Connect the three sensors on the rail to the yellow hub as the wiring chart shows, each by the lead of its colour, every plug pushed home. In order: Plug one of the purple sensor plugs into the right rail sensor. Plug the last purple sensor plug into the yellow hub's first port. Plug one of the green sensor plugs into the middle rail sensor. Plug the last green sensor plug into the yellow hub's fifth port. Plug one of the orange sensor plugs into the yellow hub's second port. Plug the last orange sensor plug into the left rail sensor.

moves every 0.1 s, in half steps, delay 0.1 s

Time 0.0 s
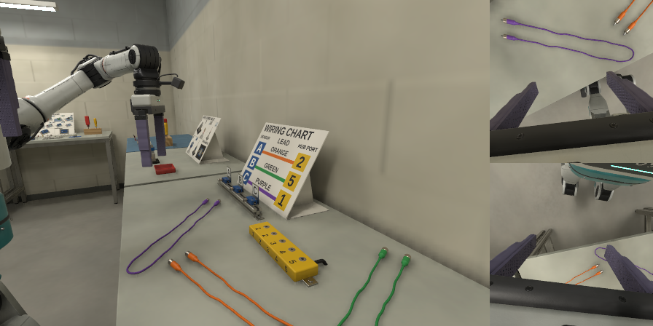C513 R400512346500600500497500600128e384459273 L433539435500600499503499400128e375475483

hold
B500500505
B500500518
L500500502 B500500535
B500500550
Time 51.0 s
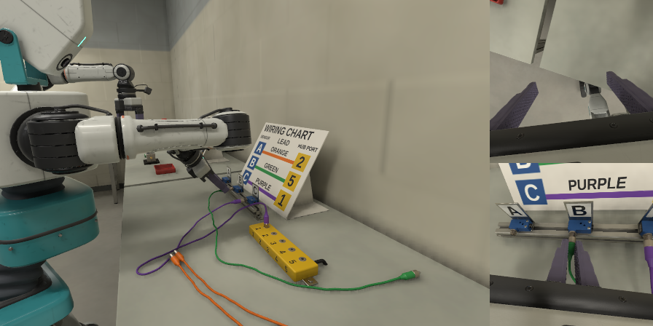C513 R477581489552573544538526411012e487517402 L384539518500600499577499436128e309475506

hold
hold
hold
hold
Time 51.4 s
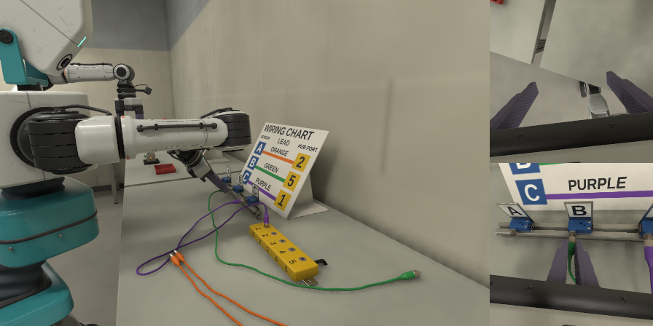C513 R477581489552573544538526411012e487517402 L384539518500600499577499436128e309475506

hold
hold
hold
hold
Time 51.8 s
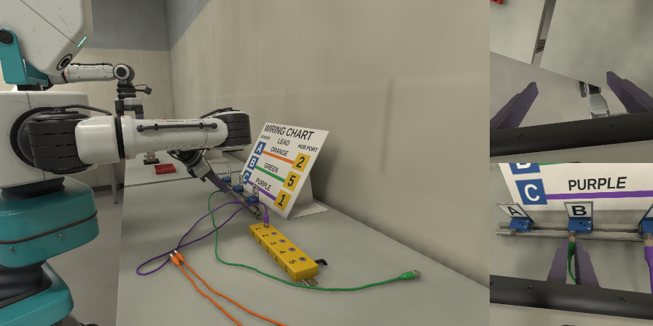C513 R477581489552573544538526411012e487517402 L384539518500600499577499436128e309475506

hold
hold
hold
hold
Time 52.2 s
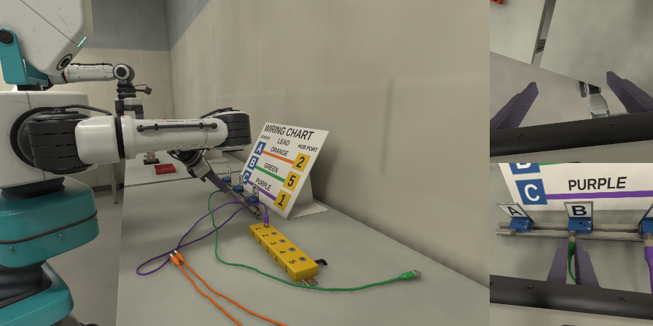C513 R477581489552573544538526411012e487517402 L384539518500600499577499436128e309475506

hold
hold
hold
hold
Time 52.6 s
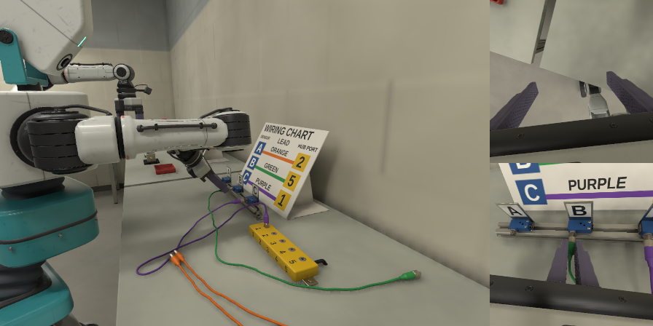C513 R477581489552573544538526411012e487517402 L384539518500600499577499436128e309475506

hold
hold
R500500500500500500500
hold
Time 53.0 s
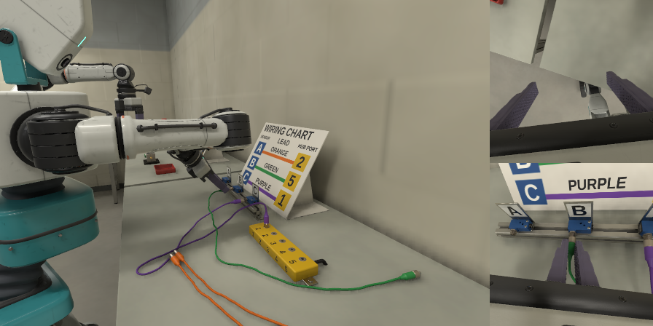C513 R477581489552573544538526411012e487517402 L384539518500600499577499436128e309475506

hold
hold
R500500500500500500522
hold
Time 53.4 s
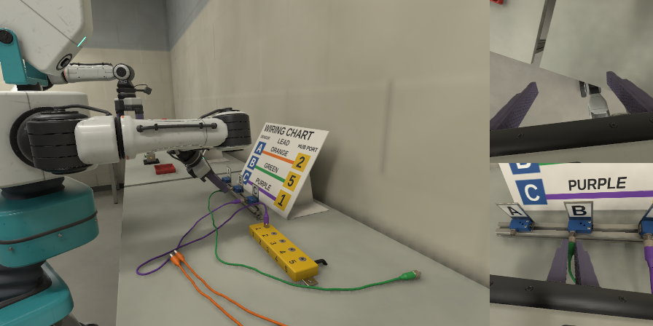C513 R477581489552573544538526411012e487517402 L384539518500600499577499436128e309475506

hold
hold
hold
hold
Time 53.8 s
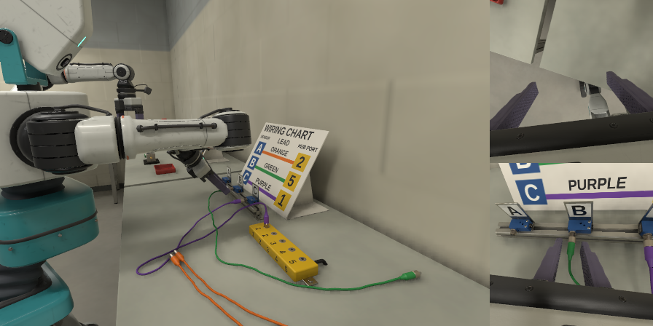C513 R477581489552573544538526411034e487517402 L384539518500600499577499436128e309475506

R497494495
R488476483500502502500
R488458466498502500500
R508450444497502497500
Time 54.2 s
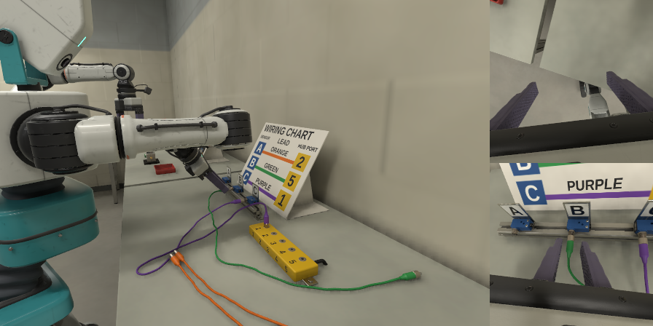C513 R475577486551574544538526411034e488516401 L384539518500600499577499436128e309475506

R532452428497502495500
R551458420497502495500
R560466418495502495500e527476408
R566470418495504495500e520476404
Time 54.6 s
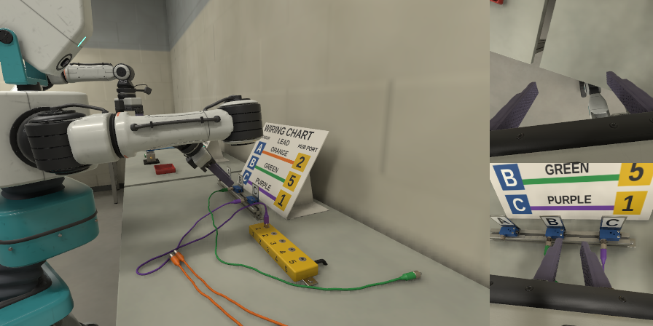C513 R483567471554573542537523410034e493511388 L384539518500600499577499436128e309475506

R570474418
R571478421497502497500
R571480423497502495500
R571486423497502495500
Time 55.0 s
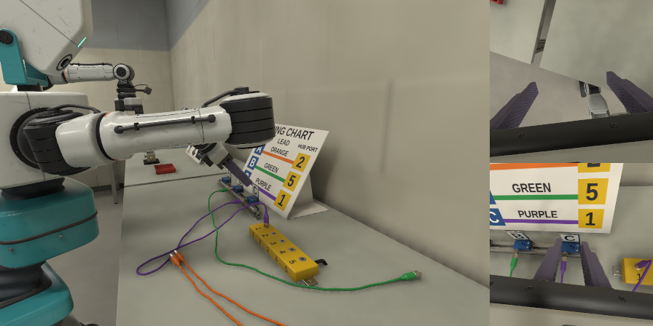C513 R498562453557572539537520409034e496508365 L384539518500600499577499436128e309475506

R571490421495502495500
R571494421495502495500e476506397
R569496420497502495500
R568498416497502495500
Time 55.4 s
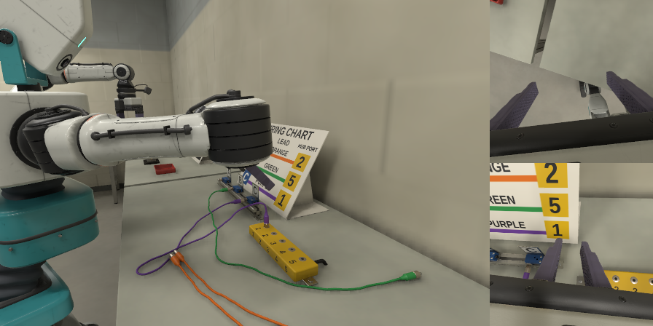C513 R513560436560571537537517408034e493510342 L384539518500600499577499436128e309475506

R569502414497502495500
R570502418497504495500
R569504420497504495500
R571508421497502495500
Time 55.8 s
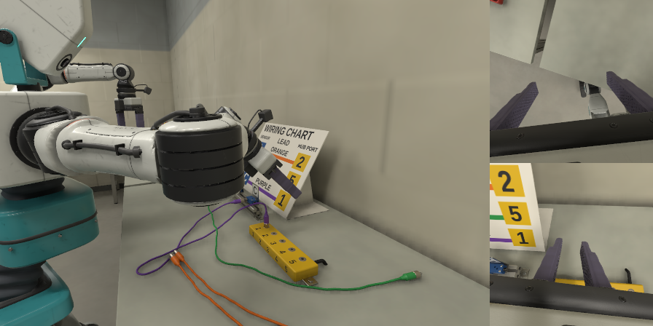C513 R529560418563570534535514408034e483515322 L384539518500600499577499436128e309475506

R571514421497502495500
R569516420497502495500
R567518420495502495500
R564520417495502495500e464512470
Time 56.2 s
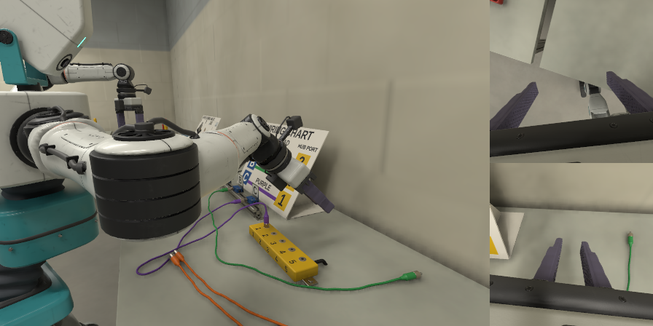C513 R544563400566568532535510407034e474517310 L384539518500600499577499436128e309475506

R562524418495502495500e466514471
R564526419496504493500
R563530421496504493500
R558536424496504493500
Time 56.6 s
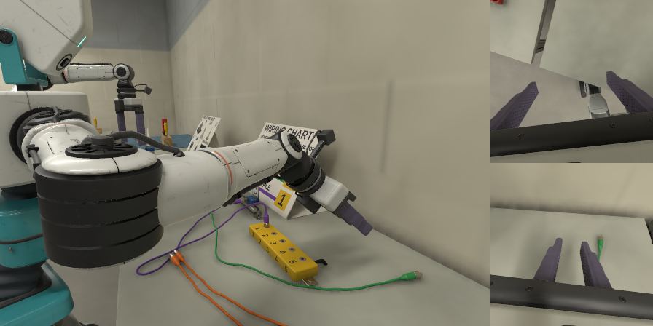C513 R558568382569566528533505406034e467519304 L384539518500600499577499436128e309475506

R550540432494504492500
R534542453496502493500
R518540476497502495500
R507524489
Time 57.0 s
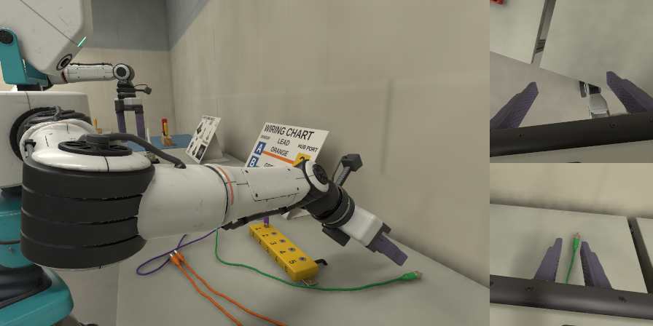C513 R567577370573564525532501405034e465519302 L384539518500600499577499436128e309475506

hold
R500500500
hold
hold
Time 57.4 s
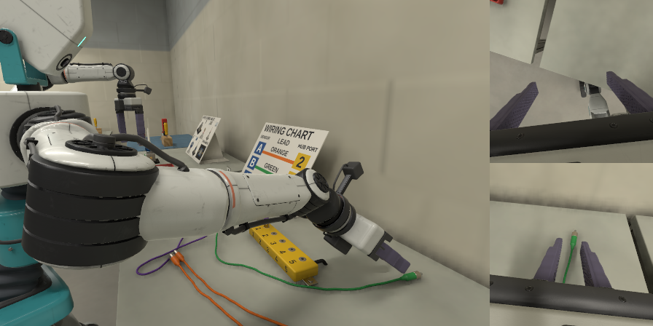C513 R568579369573563524531500405034e465519303 L384539518500600499577499436128e309475506

hold
hold
hold
hold
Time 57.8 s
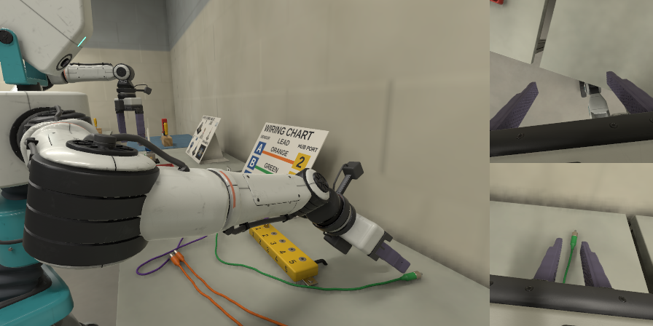C513 R568579369573563524531500405034e465519303 L384539518500600499577499436128e309475506

hold
hold
hold
hold
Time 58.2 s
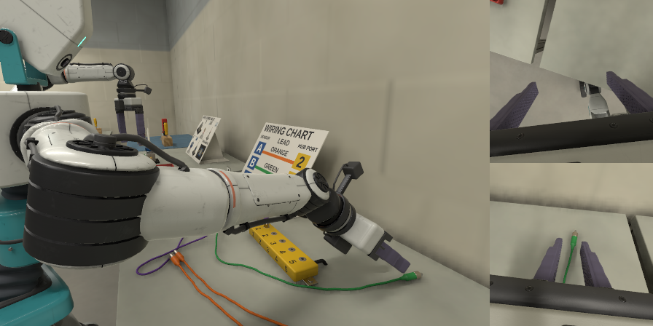C513 R568579369573563524531500405034e465519303 L384539518500600499577499436128e309475506

hold
hold
hold
hold
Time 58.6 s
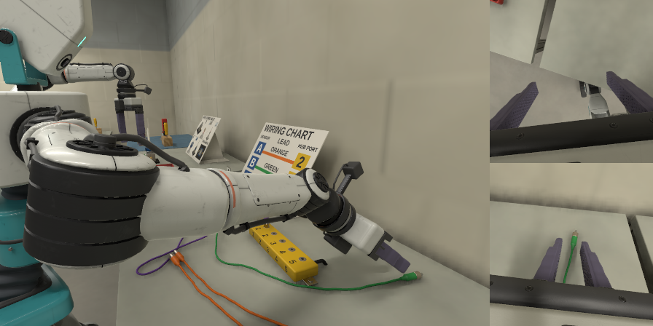C513 R568579369573563524531500405034e465519303 L384539518500600499577499436128e309475506

hold
hold
hold
hold
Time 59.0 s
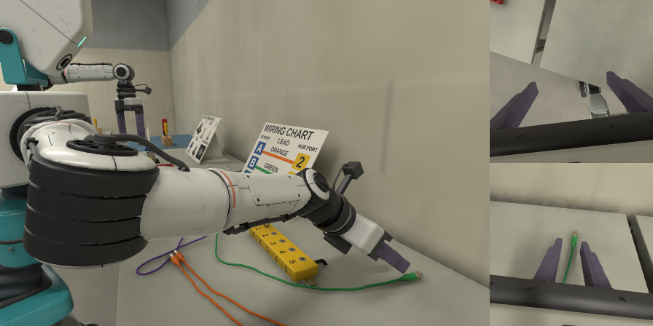C513 R568579369573563524531500405034e465519303 L384539518500600499577499436128e309475506

hold
hold
hold
hold
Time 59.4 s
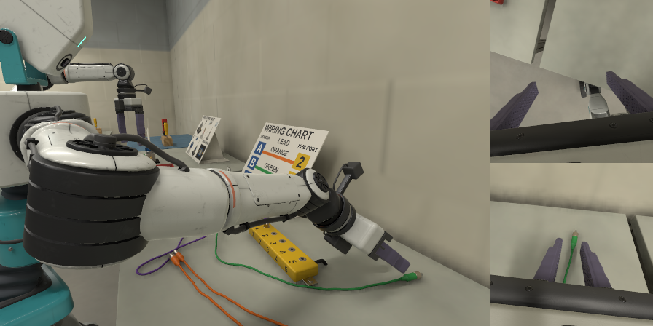C513 R568579369573563524531500405034e465519303 L384539518500600499577499436128e309475506

hold
R514506501500502500500
R528514503500506500500
R534520502500510500500
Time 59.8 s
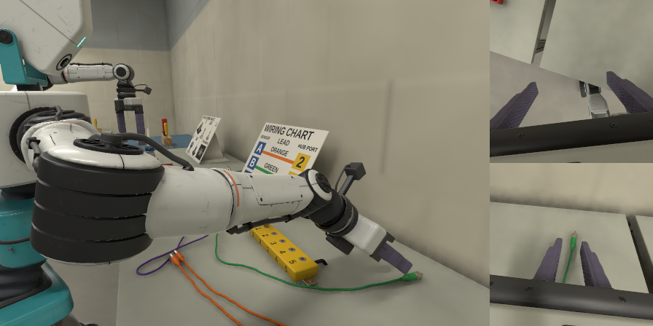C513 R570580369574563523530500405034e466519303 L384539518500600499577499436128e309475506

R536522503500512500500
R533524502500510498500
R524528502
R514524501
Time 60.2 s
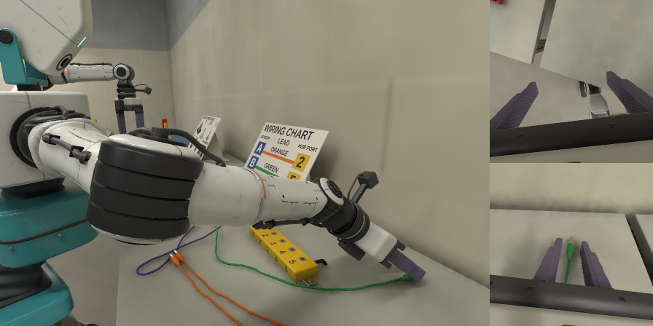C513 R577584370575563518524500403034e473518309 L384539518500600499577499436128e309475506

R508518502
hold
hold
hold
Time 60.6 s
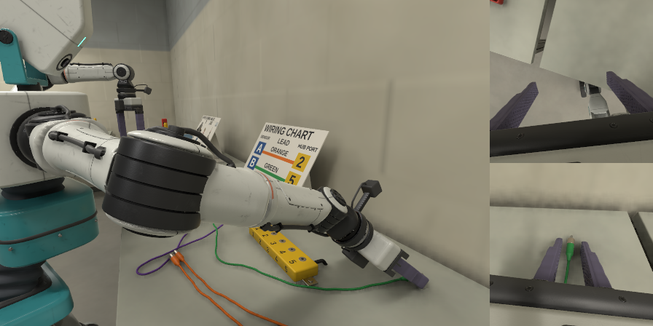C513 R579588370576563518523500403034e476518312 L384539518500600499577499436128e309475506

R500500500500500500466
hold
hold
hold
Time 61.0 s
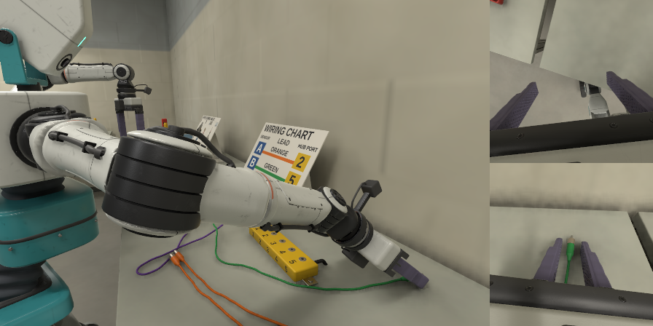C513 R579588370576563518523500403034e476518312 L384539518500600499577499436128e309475506

hold
hold
hold
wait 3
R500478502499504504500
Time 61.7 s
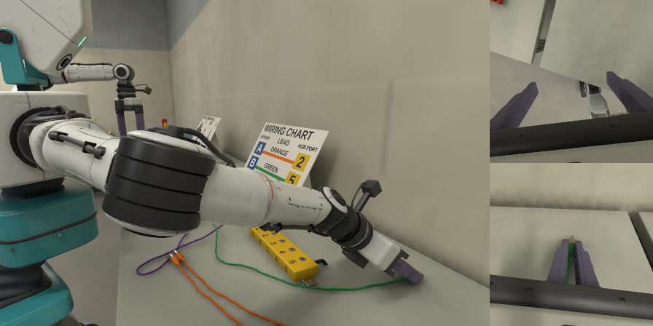C513 R579588370576563518523500403012e476518312 L384539518500600499577499436128e309475506

R498456501498506510500
R487456501495512519500
R477466500495516528500
R466472506494518532500
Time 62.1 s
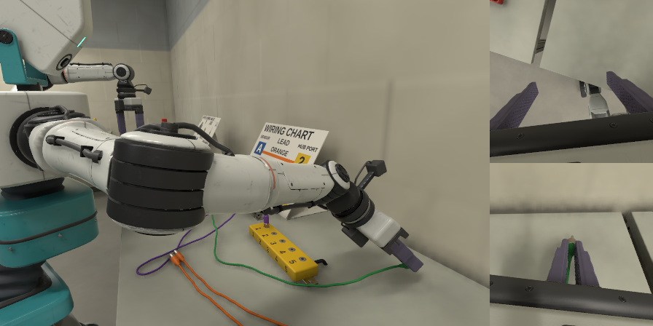C513 R577581371570571512517500401012e476518312 L384539518500600499577499436128e309475506

R457472508496520532500
R448476510498520534500
R445482507498520534500
R443486506500518535500
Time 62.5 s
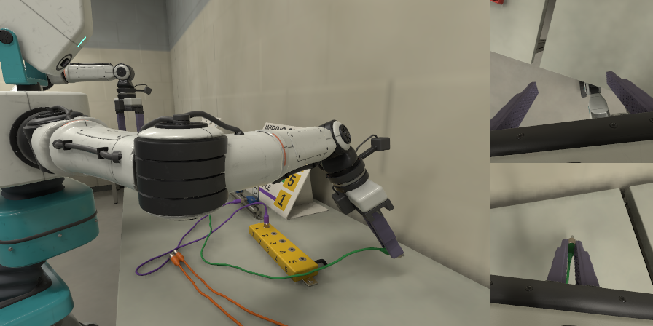C513 R567575372551586502503500400012e480516317 L384539518500600499577499436128e309475506

R441488506500518533500
R440490501502520533500
R440490501504520534500
R443492498504520534500
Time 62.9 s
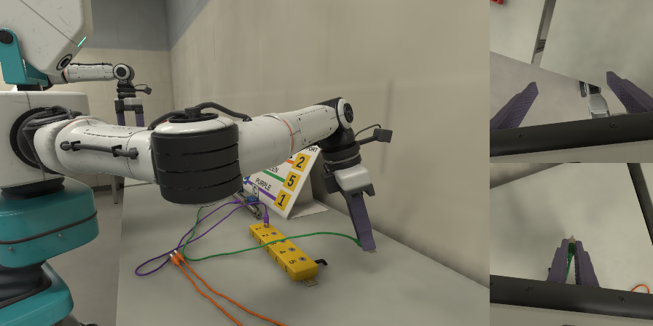C513 R554573373528596497489500401012e483515321 L384539518500600499577499436128e309475506

R445494499504520534500
R446496501506518534500
R448498501508518533500
R453498505508518533500
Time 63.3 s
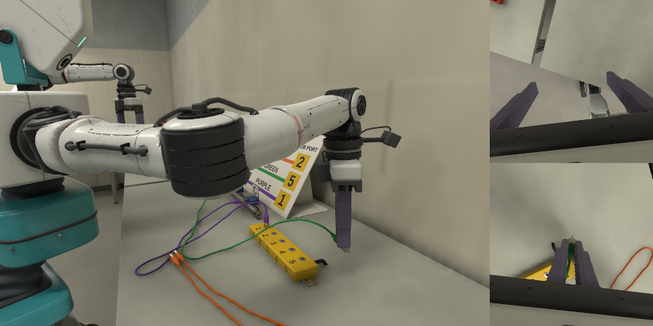C513 R541571373503600499475500403012e485514324 L384539518500600499577499436128e309475506

R457496506511518532500
R463496509511520532500
R466496512513520532500
R469496515513518530500e505492512
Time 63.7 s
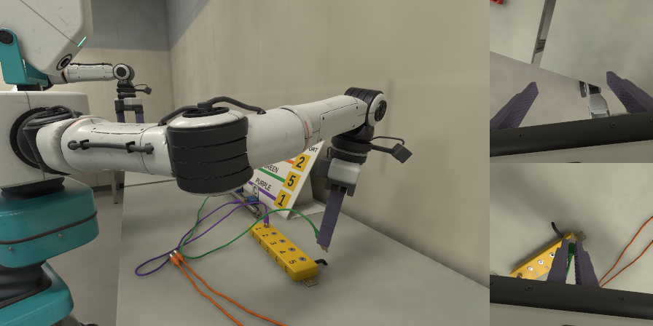C513 R532571375479597508461500408012e486513325 L384539518500600499577499436128e309475506

R473496516516518529500
R479498517517518529500
R482504516517518529500
R486510513516518529500
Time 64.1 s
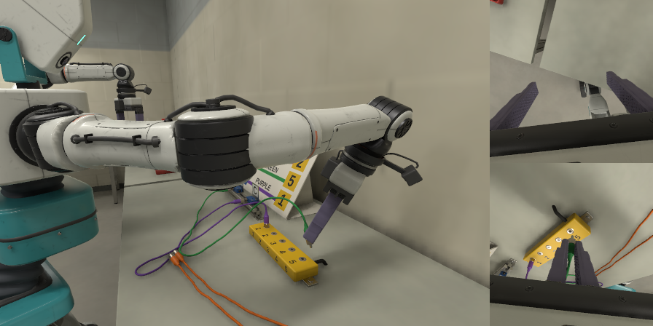C513 R527570378462590522450500413012e487513328 L384539518500600499577499436128e309474506

R490516508517516525500
R495524505514512518500
R500528502508508510500
R500518500
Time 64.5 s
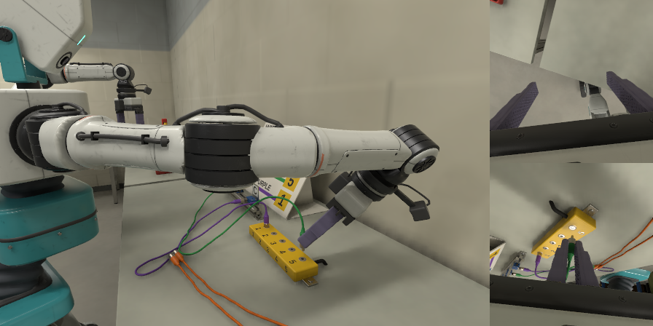C513 R525574380449577538440500420012e488515330 L384539518500600499577499436128e309474506

R500506500
hold
R502500500502500500500
hold
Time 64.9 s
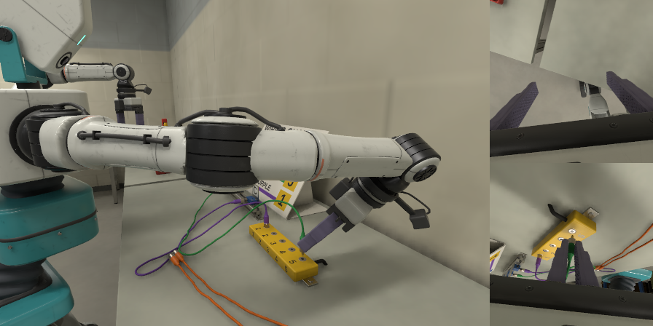C513 R525576380449577539439500421012e489515331 L384539518500600499577499436128e309474506

R500500500
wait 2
R500502500
R500504500
R500506500
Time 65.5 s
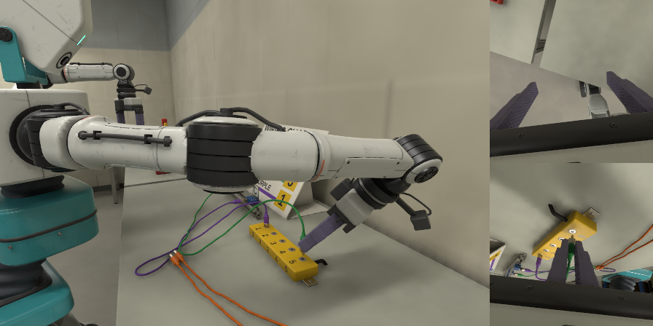C513 R525576380449577539439500421012e489515331 L384539518500600499577499436128e309474506

R500508500
R500510500
R500510498
R500510498
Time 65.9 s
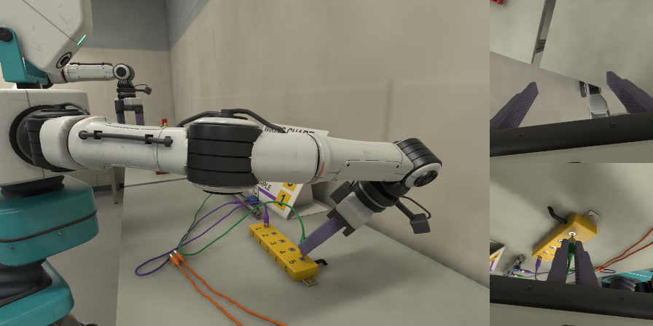C513 R525578380449577539439500421012e489516331 L384539518500600499577499436128e309474506

R500510500
R500512500
R500514498
R500516498
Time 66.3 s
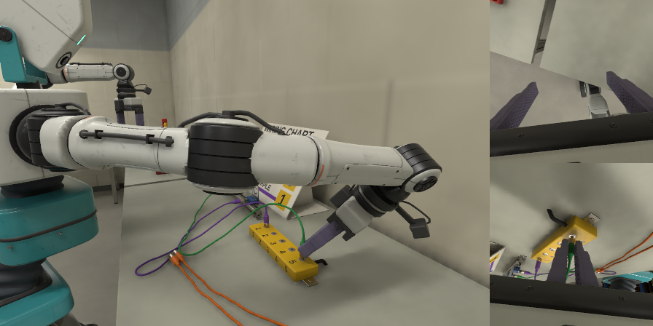C513 R525579380449576540439500421012e489516332 L384539518500600499577499436128e309474506

R500520498
R500522498
R500522498
R501520496
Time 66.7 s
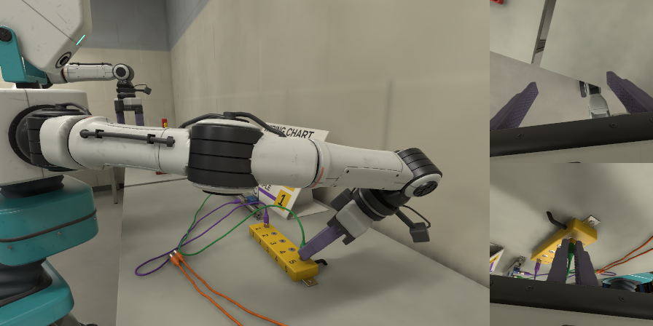C513 R525581380448576540439501421012e489517332 L383539518500600499577499436128e309474506

R501524496
R500502498498500500500
hold
hold
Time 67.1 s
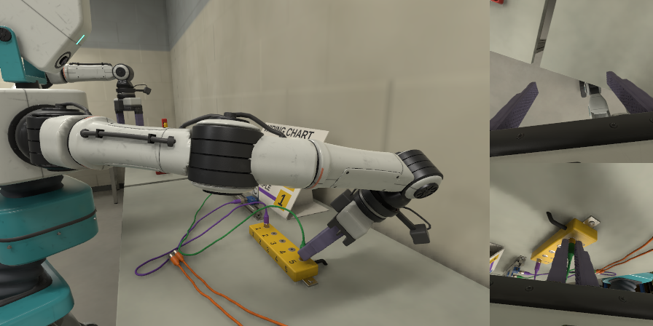C513 R525581380448575541439501421012e489517332 L383539518501600499577499436128e309474506

hold
hold
hold
R501500496496498499500
R501498496
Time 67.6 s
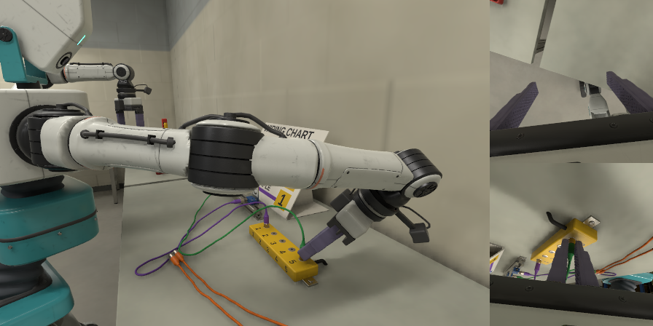C513 R525581380448576540439501421012e489517332 L384539518500600499577499436128e309474506

hold
hold
hold
R500500500500500500500
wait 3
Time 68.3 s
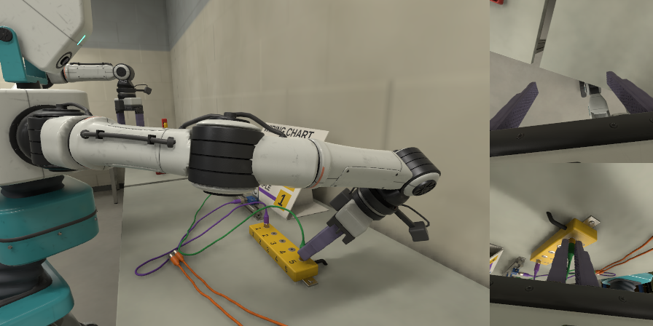C513 R525581380448576539440500420012e489517332 L384539518500600499577499436128e309474506

hold
hold
hold
hold
R500500500500500500522
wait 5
R502494499
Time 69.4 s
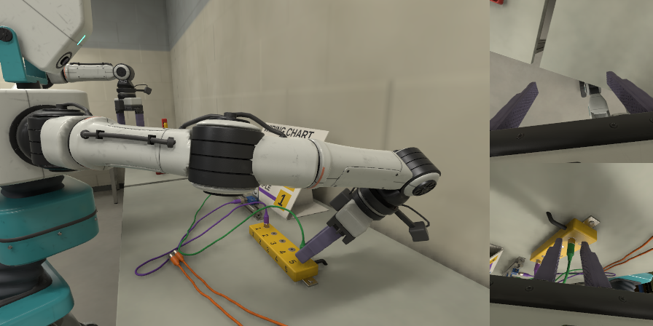C513 R525581380448576539440500420034e489517332 L384539518500600499577499436128e309474506

R514474487
R524450477499502496500
R527428476497510487500
R517416480499516479500
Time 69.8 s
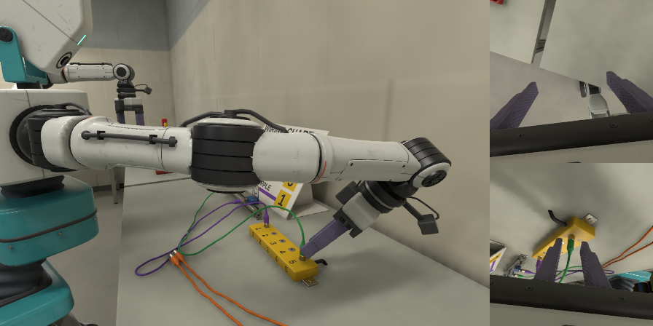C513 R528575378450577539439501421034e489515333 L384539518500600499577499436128e309474506

R491414487502520476500
R464424495503522478500
R434454500506520485500
R410486504508516494500
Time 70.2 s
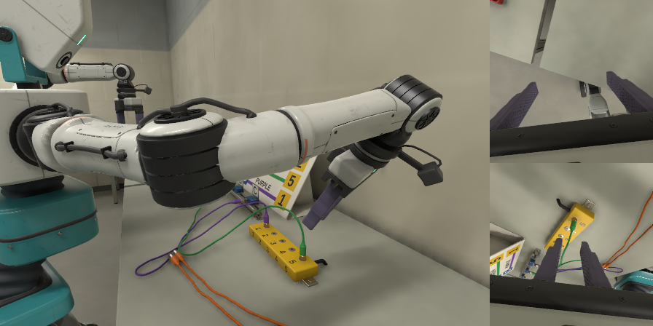C513 R526558375470584545429512430034e479514316 L384539518500600499577499436128e309474506

R395508507510510500500e415530429
R392522510509508506484e419530443
R394530513508506510500e425526454
R396534513507504512500
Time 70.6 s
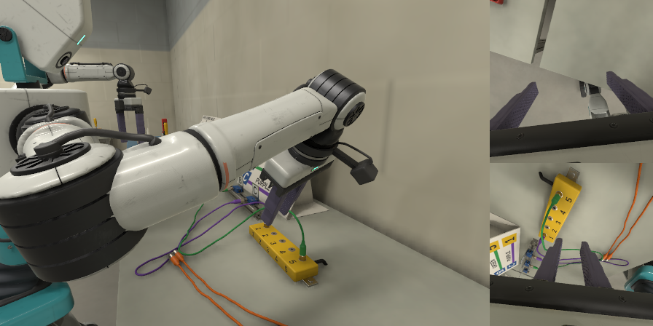C513 R505558376478582553423518439034e461520300 L384539518500600499577499436128e309474506

R397534516509504515500
R397536516508504516500
R397540516508502518500e439514481
R397542516507502520500e442516485
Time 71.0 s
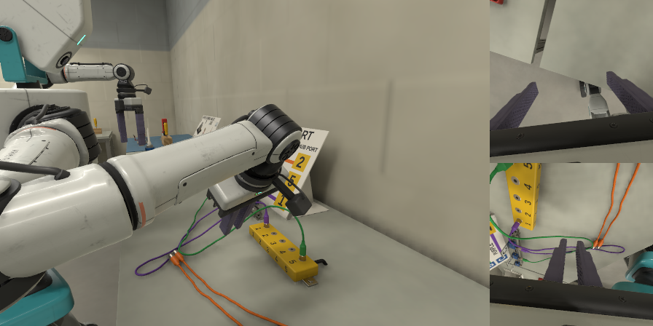C513 R483565379473577558419514443018e445523292 L384539518500600499577499436128e309474506

R403542519507502522500e448510487
R411542519506500524500e465506493
R437544513503498519500
R466542506501498511500
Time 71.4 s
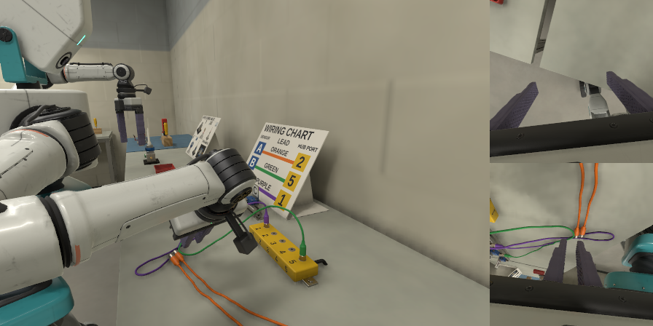C513 R462574383462569562417504445018e434526290 L384539518500600499577499436128e309474506

R483528502
R496510499500500502500
hold
hold
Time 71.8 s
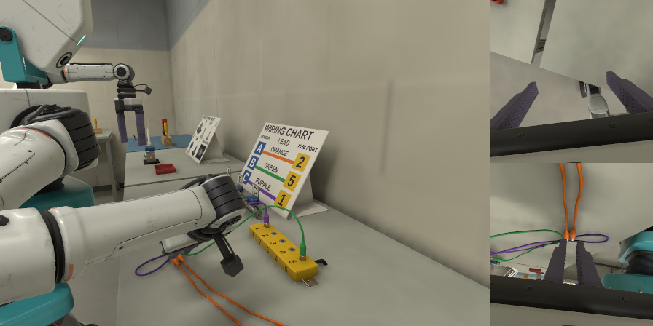C513 R457580384458566562417500444018e433526289 L384539518500600499577499436128e309474506

R495514495500496500500
R493526488500492500500
R497530489e503510503
R500526494
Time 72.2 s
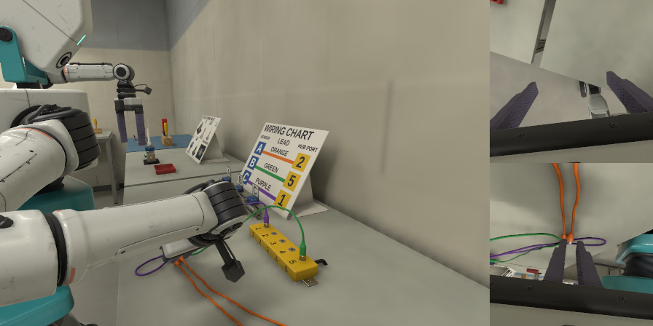C513 R456583383456566561419500442018e434525290 L384539518500600499577499436128e309474506

R500518498
R500514500
R500510502
R501508502
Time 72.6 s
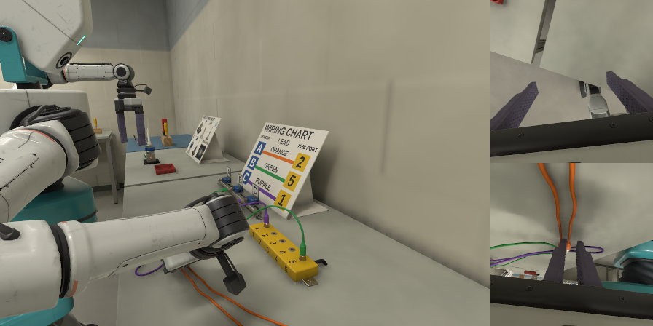C513 R456587382456566561419500441018e434527290 L384539518500600499577499436128e309474506

hold
hold
hold
R498502500
